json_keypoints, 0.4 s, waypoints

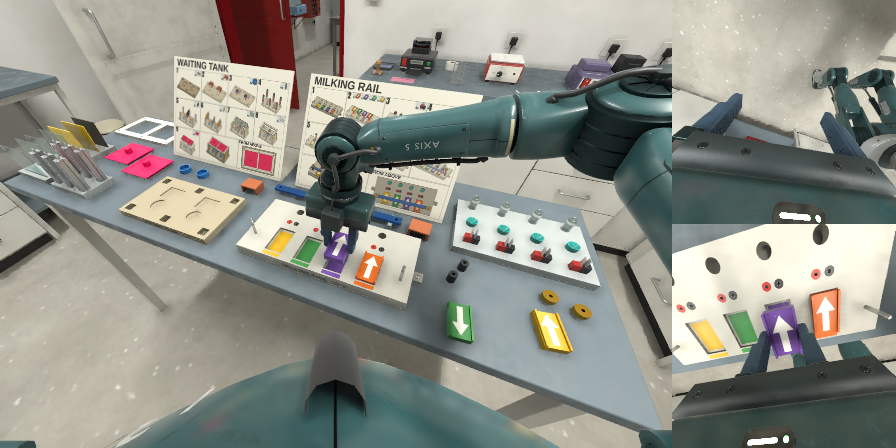R 445 -8 82, 0 0 -100, -37 -93 0, 39. L 217 471 206, 0 0 -100, -19 -98 0, 110. Base. Head 0 45. Camera 110 0 474, 70 0 -71, 0 -100 0
{"right": {"points": [445.8, -7.5, 202.4, 456.3, 19.6, 82.3, 434.3, -35.4, 82.6]}, "left": {"points": [217.7, 471.0, 325.7, 204.8, 407.6, 205.6, 229.7, 535.2, 205.9]}, "base": [0.0, 0.0, 0.000], "head": [-0.002, 0.791]}

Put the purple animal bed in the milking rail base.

{"right": {"points": [446.2, -7.7, 176.9, 455.3, 15.0, 56.8, 436.9, -30.9, 56.9]}, "left": {"points": [217.7, 471.2, 325.7, 204.8, 407.7, 205.6, 229.7, 535.3, 205.8]}}
